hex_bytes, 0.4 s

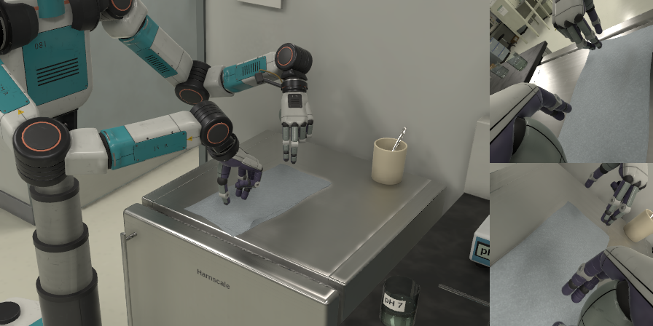R -12 702 1242, -6 100 -7, 68 10 72, 31, tips 15 24 123, 23 70 123, 7 70 123, -8 32 78, -18 32 70. L 116 679 1443, 0 100 -1, -2 1 100, 93, tips 15 10 122, 24 -103 119, 6 -105 123, -9 -31 78, -19 -32 71. Camera 758, 1 45 89, 100 -1 0

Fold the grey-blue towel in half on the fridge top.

A02A8C7466F47FD803AB18008008008008008008008008008008008008008008008007FF800800800800000800800800800800800800800800800800800800800800
